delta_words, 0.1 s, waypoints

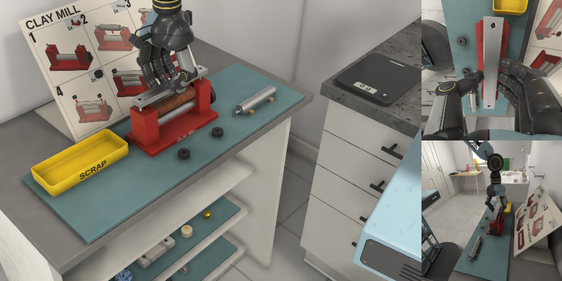R -85 591 933, 0 100 1, -72 -1 70, 24, tips 0 -27 175, 30 20 178, 0 20 178, -30 20 178. Camera 736, 1 63 77, 100 -1 0

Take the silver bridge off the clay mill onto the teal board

R up 27 tipaway 0 close 14t500521492i500486495m500486495r500487496
